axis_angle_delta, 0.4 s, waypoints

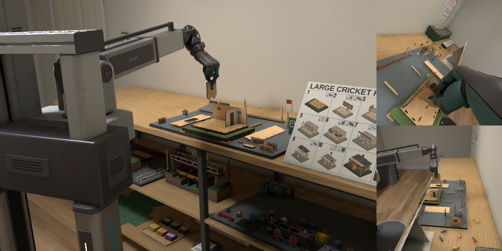R 708 -161 223, 1 0 -100, -24 -97 -1, 0, tips 15 38 122, 24 53 121, 6 54 123, -8 29 66, -17 31 58. Base. Camera -1009 -857 550, 87 42 -27, 42 -91 -5

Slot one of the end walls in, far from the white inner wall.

position: 0.1 2.7 -5.6; rotation: 0.05 0.02 -1.00 11.5; gripper: 0.0; thumb: 0.1 0.8 -0.3; index: -0.1 -0.3 -0.2; middle: 0.0 -0.3 -0.1; ring: 0.0 -0.1 -0.1; little: 0.1 0.0 0.1
base: 0.0 0.0 0.0
